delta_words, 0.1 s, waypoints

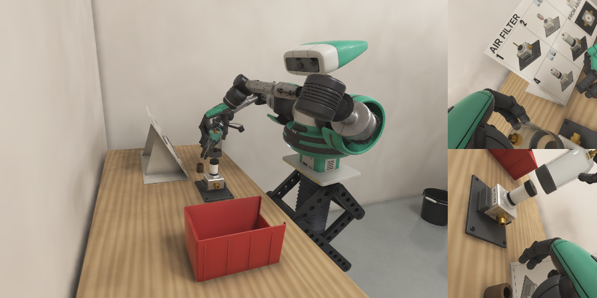R -62 425 1133, -39 92 -9, -19 -17 -97, 77, tips 15 1 124, 24 93 125, 6 93 125, -10 40 66, -21 39 59. L -23 277 949, 0 100 0, 97 0 -23, 47, tips 15 -13 124, 24 -74 125, 6 -75 125, -10 -43 56, -22 -42 51. Base. Camera 511, 1 33 94, 100 -4 0

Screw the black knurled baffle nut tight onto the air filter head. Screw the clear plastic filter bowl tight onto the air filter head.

R right 0 close 1t500500500i500500500m500500500r500500500l500500500 L left 1 down 25 tipaway 0 close 14t502477496i499510498m500511498r500501500l501501500 B500500500
